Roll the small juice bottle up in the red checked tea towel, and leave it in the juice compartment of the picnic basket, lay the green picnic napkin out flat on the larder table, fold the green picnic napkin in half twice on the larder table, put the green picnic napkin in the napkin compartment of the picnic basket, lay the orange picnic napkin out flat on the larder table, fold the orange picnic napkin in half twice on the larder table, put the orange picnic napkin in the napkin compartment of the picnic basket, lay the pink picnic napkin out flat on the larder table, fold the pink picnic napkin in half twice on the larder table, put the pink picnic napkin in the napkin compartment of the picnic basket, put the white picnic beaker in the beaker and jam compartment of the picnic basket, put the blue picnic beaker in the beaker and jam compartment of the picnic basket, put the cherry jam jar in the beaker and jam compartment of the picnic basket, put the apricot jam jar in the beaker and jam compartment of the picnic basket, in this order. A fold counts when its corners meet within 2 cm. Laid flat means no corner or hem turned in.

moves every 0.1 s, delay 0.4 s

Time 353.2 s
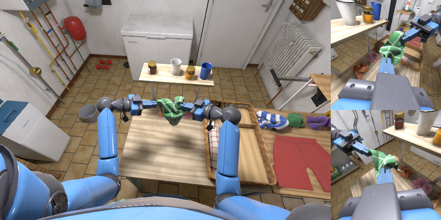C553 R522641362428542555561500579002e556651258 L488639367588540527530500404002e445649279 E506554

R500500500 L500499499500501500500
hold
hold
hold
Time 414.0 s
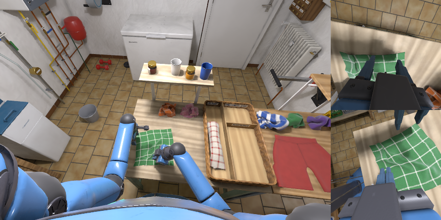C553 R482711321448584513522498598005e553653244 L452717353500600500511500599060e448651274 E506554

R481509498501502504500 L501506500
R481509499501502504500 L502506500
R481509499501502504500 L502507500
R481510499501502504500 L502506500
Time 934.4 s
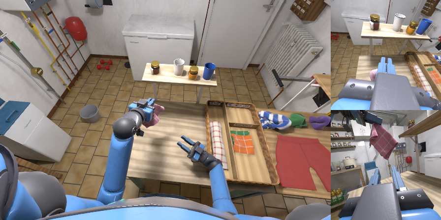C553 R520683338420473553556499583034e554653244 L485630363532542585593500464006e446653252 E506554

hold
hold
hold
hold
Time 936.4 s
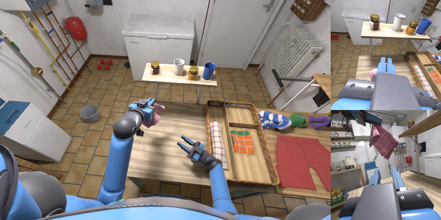C553 R520683338420473553556499583034e554653244 L485630363532542585593500464006e446653252 E506554

hold
hold
hold
hold
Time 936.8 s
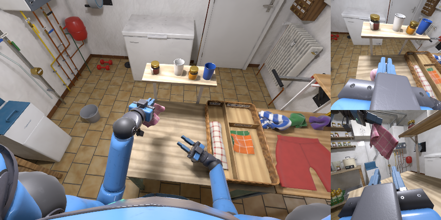C553 R520683338420473553556499583034e554653244 L485630363533542585593500464006e446653252 E506554

hold
hold
hold
hold
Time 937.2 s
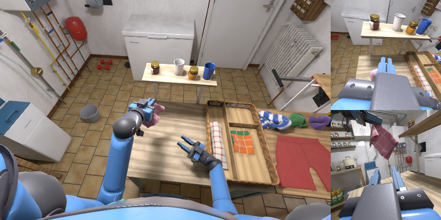C553 R520683338420473553556499583034e554653244 L485630363533542585593500464006e446653252 E506554

hold
hold
hold
hold
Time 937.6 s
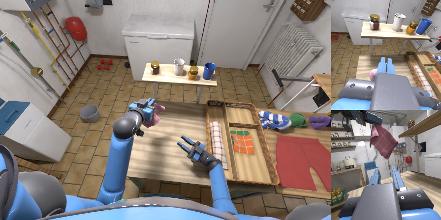C553 R520683338420473553556499583034e554653244 L485630363532542585593500464006e446653252 E506554

hold
hold
hold
hold
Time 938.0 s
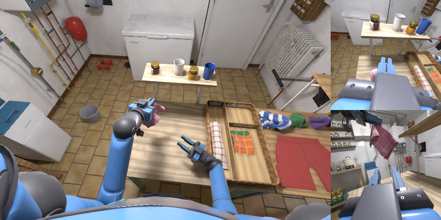C553 R520683338420473553556499583034e554653244 L485630363533542585593500464006e446653252 E506554

hold
hold
hold
hold
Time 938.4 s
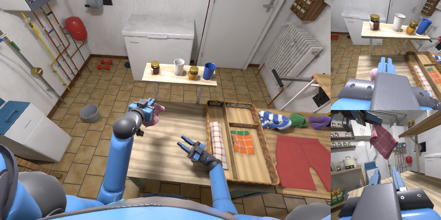C553 R520683338420473553556499583034e554653244 L485630363532542585593500464006e446653252 E506554

hold
hold
hold
hold
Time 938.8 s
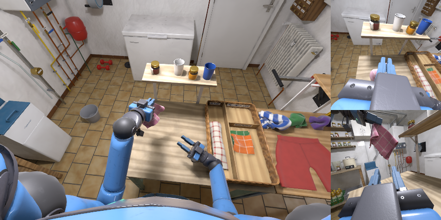C553 R520683338420473553556499583034e554653244 L485630363532542585593500464006e446653252 E506554

hold
hold
hold
hold
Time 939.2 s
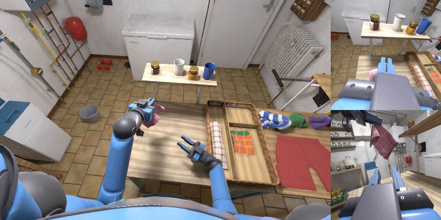C553 R520683338420473553556499583034e554653244 L485630363533542585593500464006e446653252 E506554

hold
hold
hold
hold
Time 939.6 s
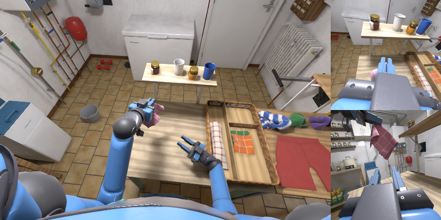C553 R520683338420473553556499583034e554653244 L485630363532542585593500464006e446653252 E506554

hold
hold
hold
hold
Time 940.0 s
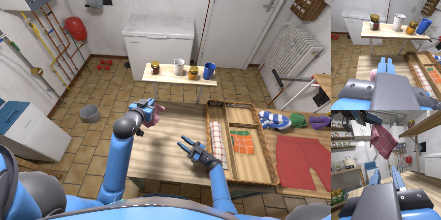C553 R520683338420473553556499583034e554653244 L485630363533542585593500464006e446653252 E506554

hold
hold
hold
hold
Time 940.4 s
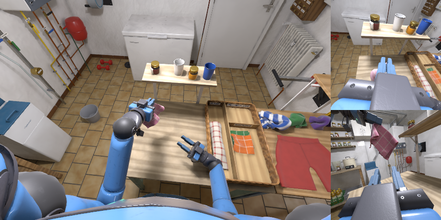C553 R520683338420473553556499583034e554653244 L485630363532542585593500464006e446653252 E506554

hold
hold
hold
hold
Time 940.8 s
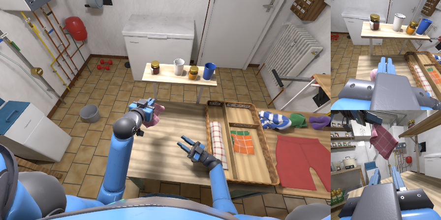C553 R520683338420473553556499583034e554653244 L485630363532542585593500464006e446653252 E506554

hold
hold
hold
hold
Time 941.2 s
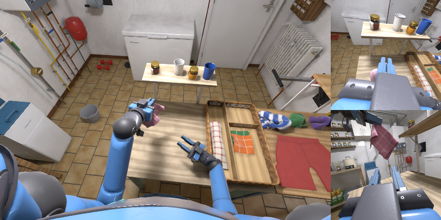C553 R520683338420473553556499583034e554653244 L485630363532542585593500464006e446653252 E506554

hold
hold
hold
hold
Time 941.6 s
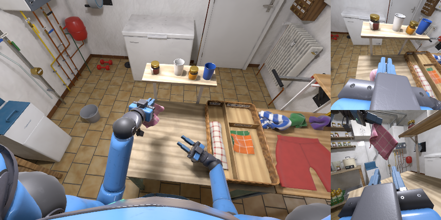C553 R520683338420473553556499583034e554653244 L485630363533542585593500464006e446653252 E506554

hold
hold
hold
hold
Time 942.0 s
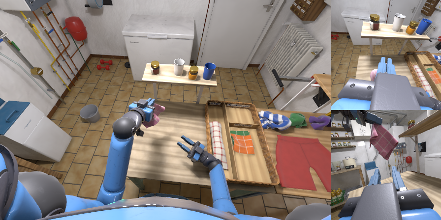C553 R520683338420473553556499583034e554653244 L485630363533542585593500464006e446653252 E506554

hold
hold
hold
hold
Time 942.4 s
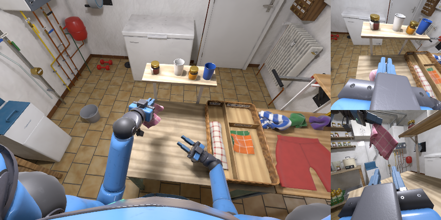C553 R520683338420473553556499583034e554653244 L485630363533542585593500464006e446653252 E506554

hold
hold
hold
hold
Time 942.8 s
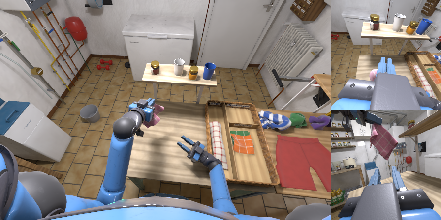C553 R520683338420473553556499583034e554653244 L485630363532542585593500464006e446653252 E506554

hold
hold
hold
hold
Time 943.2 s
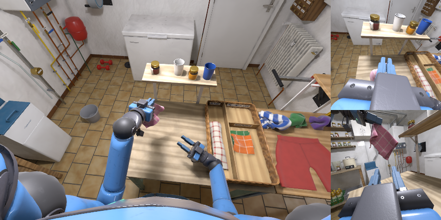C553 R520683338420473553556499583034e554653244 L485630363533542585593500464006e446653252 E506554

hold
hold
hold
hold
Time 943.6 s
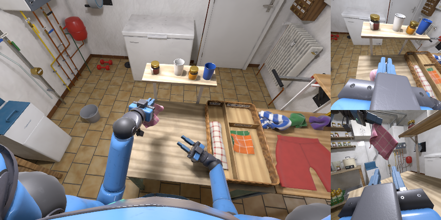C553 R520683338420473553556499583034e554653244 L485630363532542585593500464006e446653252 E506554

hold
hold
hold
hold
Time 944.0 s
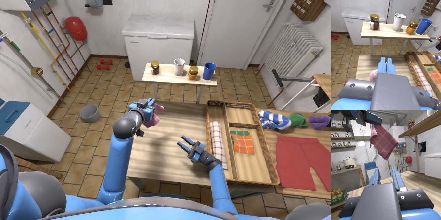C553 R520683338420473553556499583034e554653244 L485630363533542585593500464006e446653252 E506554

hold
hold
hold
hold
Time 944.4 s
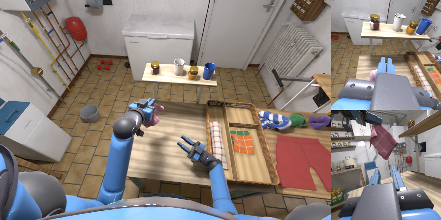C553 R520683338420473553556499583034e554653244 L485630363532542585593500464006e446653252 E506554

hold
hold
hold
hold
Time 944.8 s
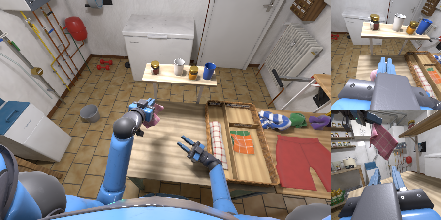C553 R520683338420473553556499583034e554653244 L485630363532542585593500464006e446653252 E506554

hold
hold
hold
hold
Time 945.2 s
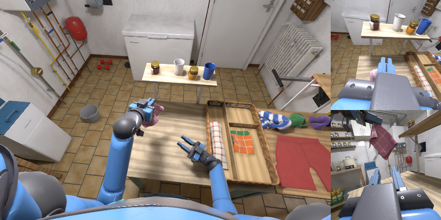C553 R520683338420473553556499583034e554653244 L485630363532542585593500464006e446653252 E506554

L500500501
hold
hold
hold
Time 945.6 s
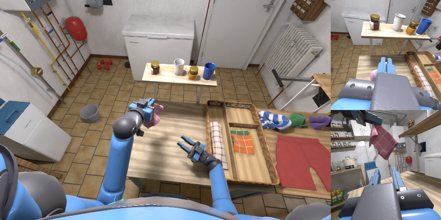C553 R520683338420473553556499583034e554653244 L485630363532542585593500464006e446653252 E506554

hold
hold
hold
hold
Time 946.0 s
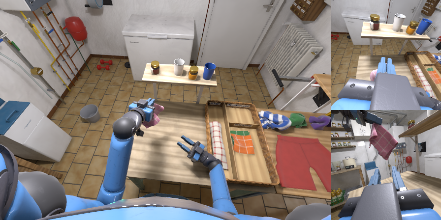C553 R520683338420473553556499583034e554653244 L485630363532542585593501464006e446653252 E506554

hold
hold
hold
hold
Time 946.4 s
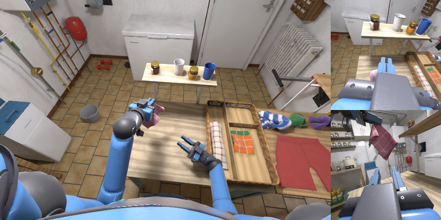C553 R520683338420473553556499583034e554653244 L485630363532542585593500464006e446653252 E506554

hold
hold
hold
hold
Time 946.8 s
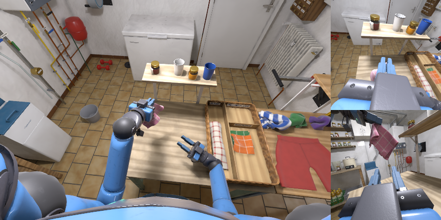C553 R520683338420473553556499583034e554653244 L485630363533542585593500464006e446653252 E506554

hold
hold
hold
hold
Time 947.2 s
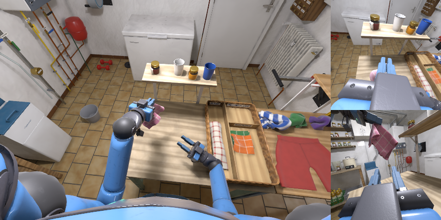C553 R520683338420473553556499583034e554653244 L485630363533542585593500464006e446653252 E506554

hold
hold
hold
hold
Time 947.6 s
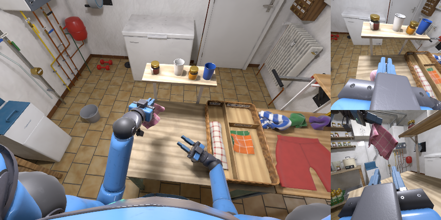C553 R520683338420473553556499583034e554653244 L485630363532542585593500464006e446653252 E506554

hold
hold
hold
hold
